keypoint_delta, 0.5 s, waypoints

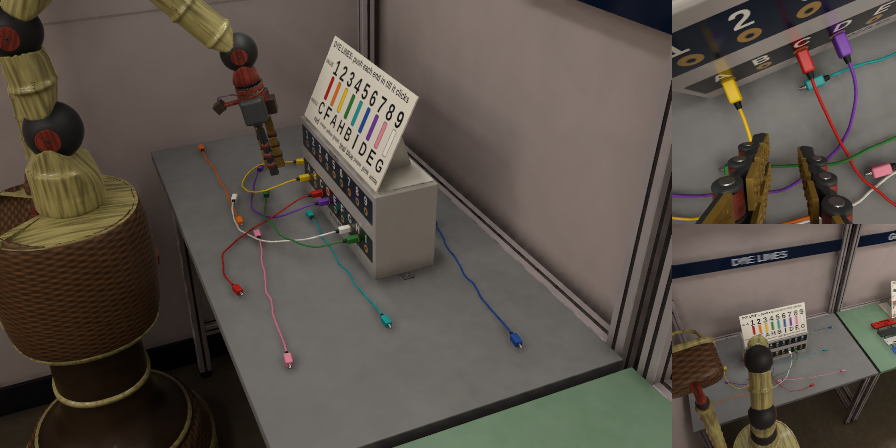R -169 763 1521, 20 98 1, 2 1 -100, 24. Base. Camera 1737, -1 52 85, 100 3 0

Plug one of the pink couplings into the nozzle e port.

R467498445514501465461500481 B500500500
